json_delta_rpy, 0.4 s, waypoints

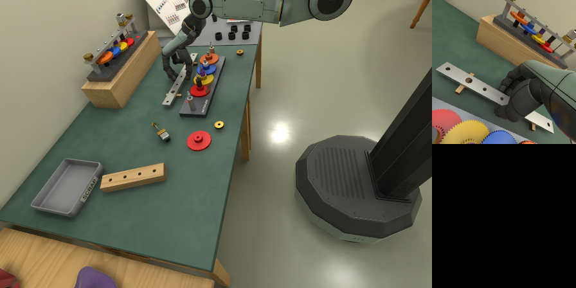R 795 6 842, 0 11 -99, 100 -7 0, 34, tips 20 29 149, 31 83 150, 8 83 150, -14 48 79. Base. Camera 450 665 1310, 24 -58 -78, -97 -20 -15

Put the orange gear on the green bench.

{"arm": {"position": {"x": 1.0, "y": -0.2, "z": 13.1}, "thumb": {"thumb_x": 0.2, "thumb_y": -0.2, "thumb_z": 0.0}, "index": {"index_x": 0.0, "index_y": 0.4, "index_z": -0.4}, "middle": {"middle_x": 0.5, "middle_y": 0.0, "middle_z": 0.0}, "ring": {"ring_x": 0.0, "ring_y": 0.2, "ring_z": 0.2}}}
